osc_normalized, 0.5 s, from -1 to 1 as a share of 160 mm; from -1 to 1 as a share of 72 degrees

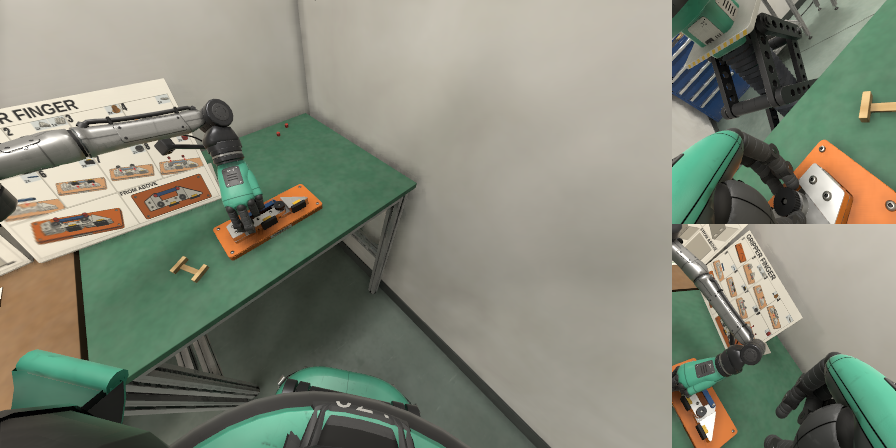R 498 123 427, 0 0 -100, 26 97 0, 8, tips 15 31 125, 15 63 125, 6 43 74, -10 40 66, -21 39 59. L 417 286 51, 0 0 -100, 85 53 0, 20, tips 17 -29 124, 25 -62 124, 6 -67 125, -10 -43 56, -22 -42 51. Base. Camera 127 15 453, 61 12 -78, 17 -99 -2

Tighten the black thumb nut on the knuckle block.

[0.000, 0.000, 0.000, 0.000, 0.000, 0.000, 0.85, 0.000, 0.000, 0.000, 0.000, 0.000, 0.000, 0.000, 0.000, 0.000, 0.000, 0.000, 0.000, 0.000, 0.000, 0.000, 0.000, 0.000, 0.000, 0.000, 0.000, 0.000, 0.31, -0.005, 0.048, 0.002, -0.004, -0.052, 0.005, -0.001, -0.022, 0.000, 0.001, 0.017, 0.034, -0.001, 0.009, 0.035, 0.001, -0.001, -0.001]
